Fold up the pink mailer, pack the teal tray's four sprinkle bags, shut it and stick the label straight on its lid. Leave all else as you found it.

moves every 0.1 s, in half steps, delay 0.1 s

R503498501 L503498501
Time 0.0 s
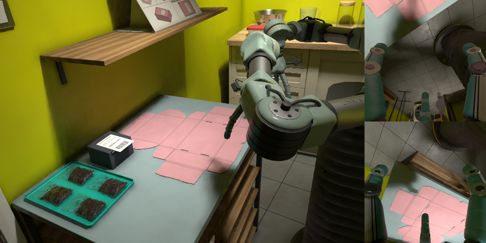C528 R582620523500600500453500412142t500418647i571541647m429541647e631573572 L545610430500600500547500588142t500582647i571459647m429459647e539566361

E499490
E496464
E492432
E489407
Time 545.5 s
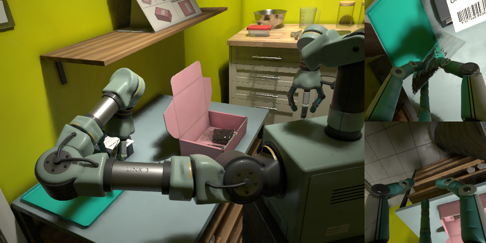C528 R596618473499600500401499484047t500468646i527516646m473516646e663580474 L441622431464593504543513589033t500531646i509494648m473482646e432589369

L557496486500524503500
L536496489
L516496494500506500500
hold
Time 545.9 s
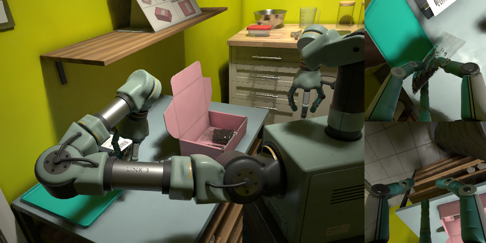C528 R596618473499600500401499484047t500468646i527516646m473516646e663580474 L448622430463592508553514584033t500531646i509494648m473482646e433588369

hold
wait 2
L503496500
B500499501
L501496501 B500498503
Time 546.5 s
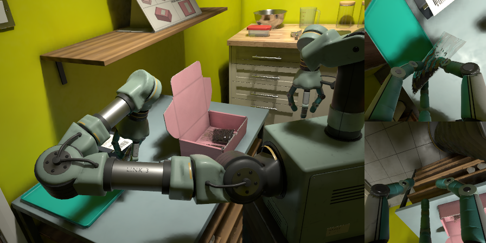C528 R596618473499600500401499484047t500468646i527516646m473516646e663580474 L448622430463592508553514584033t500531646i509494648m473482646e433588369

L501496504500502500500 B500498504
L500496506 B500497505
L498498507500502500500 B500496506
L498498510500504500500 B500496507
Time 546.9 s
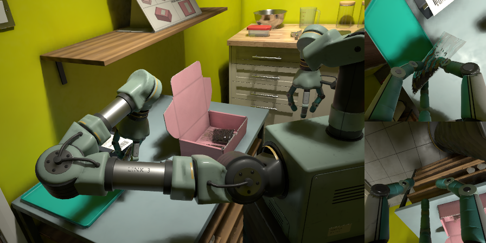C528 R595618473499600500402499483047t500468646i527516646m473516646e663580475 L448622430463593508553514584033t500531646i509494648m473482646e434588368

L498496513 B500496507
L498496513501504502500 B501495508
L497496515501504502500 B501494510
L497496518500506500500 B500493511
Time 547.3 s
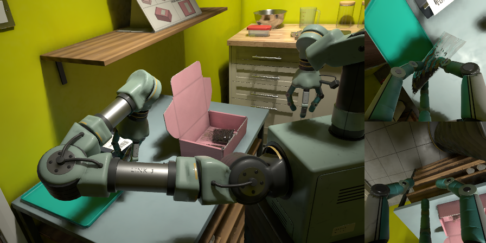C528 R595618474500600500402500480047t500468646i527516646m473516646e662580478 L448622429463593508553514584033t500531646i509494648m473482646e436587366

L498496520500506500500 B500493512
L498496520500506500500 B500492513
L495496522503506500500 B500492514
L494496525503506500500 B501491514
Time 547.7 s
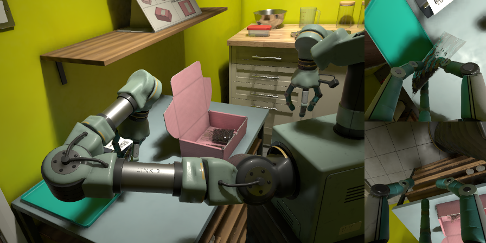C528 R594618475499600500403499477047t500468646i527516646m473516646e662580481 L448622429463593508552514584033t500531646i509494648m473482646e439586364

L494496525500508500500 B501490515
L496496528500508500500 B500490516
L496496528500508500500 B500490517
L494496529501508502500 B501489518
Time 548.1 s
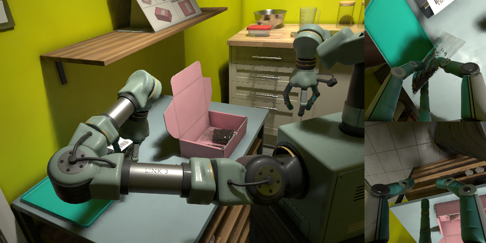C528 R594618477499600500404499472047t500468646i527516646m473516646e660580487 L448622429463593508552514584033t500531646i509494648m473482646e445584360

L493496532500510500500 B501489519
L495496535500510500500 B501489520
L493498533500510500500e501482523 B501488520
L492496533501510502500 B500487520
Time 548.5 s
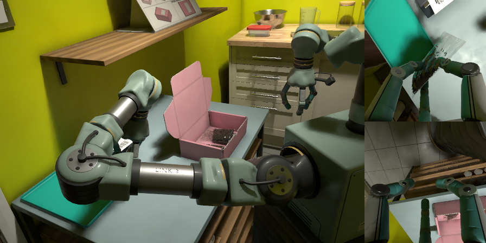C528 R592618479499600500406499467047t500468646i527516646m473516646e658580492 L448622429463593508552514584033t500531646i509494648m473482646e449582358

L494496536501510502500 B500487521
L493496536502510499500 B501487522
L492496539502510499500 B501486522
L491496541500510500500 B501486523
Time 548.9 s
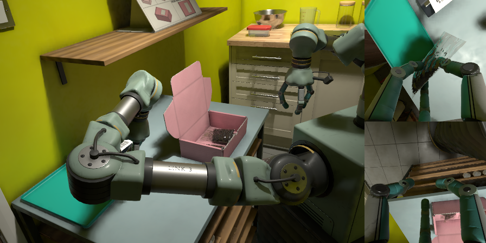C528 R591618481499600500408499460047t500468646i527516646m473516646e656580499 L448622428463593508552513584033t500531646i509494648m473482646e457579355

L492496540501512502500 B501486523
L491496540501512502500 B501486524
L490498540500512500500 B501485524
L491496544500510500500 B501485524
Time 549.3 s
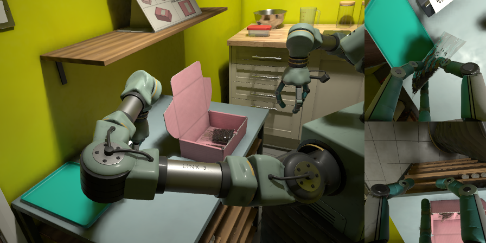C528 R589618483500600500411499454047t500468646i527516646m473516646e652580506 L448622428463592508552514584033t500531646i509494648m473482646e465577353

L493496544500512500500 B501485524
L492496544503512501500 B501485525
L491496542503512501500 B501485525
L490496542501512502500 B501485525
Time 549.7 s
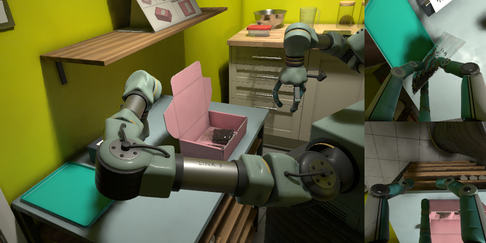C528 R587618486500600500415499447047t500468646i527516646m473516646e648580513 L448622428463593508552513585033t500531646i509494648m473482646e472576352

L490496544500512500500 B500485525
L491496545500512500500 B500485526
L491496545500512500500 B501485525
L492496544500512500500 B501485525
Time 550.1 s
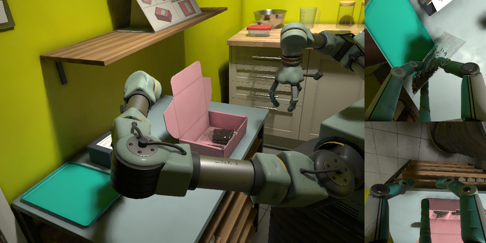C528 R585618487500600500419499442047t500468646i527516646m473516646e645580518 L448622427463593508551513585033t500531646i509494648m473482646e478575352

L491496546501512502500 B501485525
L492496545502512501500 B501485525
L491496543502512502500 B501485525
L490496543500512500500 B501485525
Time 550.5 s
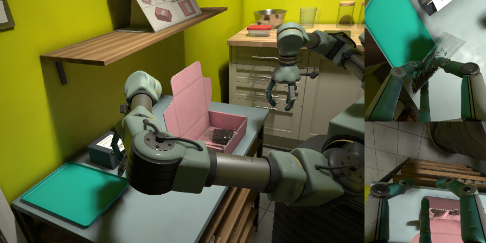C528 R582618489500600500424499435047t500468646i527516646m473516646e639580526 L448622427463592508551513585033t500531646i509494648m473482646e486574353

L491496542500512500500 B501485524
L491496544500512500500 B501485523
L492496542500510502500 B501486523
L491496541500510502500 B501486523
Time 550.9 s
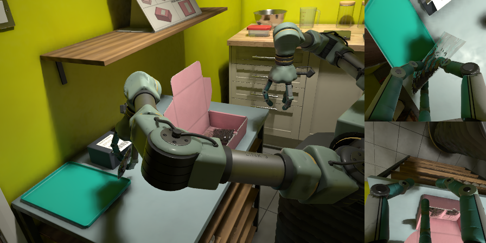C528 R580618491500600500428500430047t500468646i527516646m473516646e635580530 L448622427463593508551513585033t500531646i509494648m473482646e492573355

L492496539500510500500 B501486523
L492496539500510500500 B501487523
L493496539500510500500 B500487522
L492498538502510500500 B500487521
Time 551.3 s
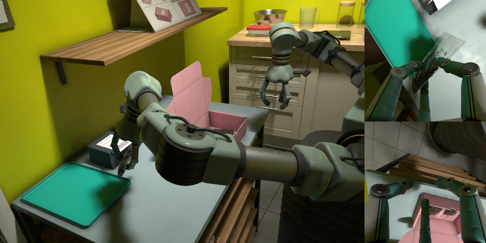C528 R578618492500600500434499425047t500468646i527516646m473516646e629580536 L448622427463593507551514585033t500531646i509494648m473482646e499573357

L493496536502510500500 B501487520
L493496536500510502500 B501488520
L492498534500510502500 B501489519
L494496532500510500500 B501489518
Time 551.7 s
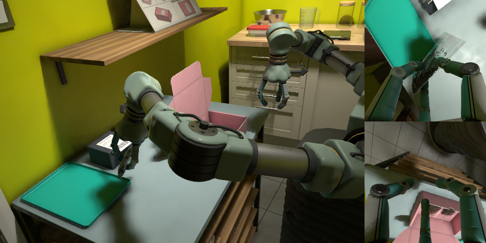C528 R576618493500600500438499421047t500468646i527516646m473516646e625580539 L448622427463593508551513585033t500531646i509494648m473482646e503573359

L493496530500508500500 B500489517
L495496530500508500500 B500490517
L497496528500508502500 B500490516
L494496526 B501491515
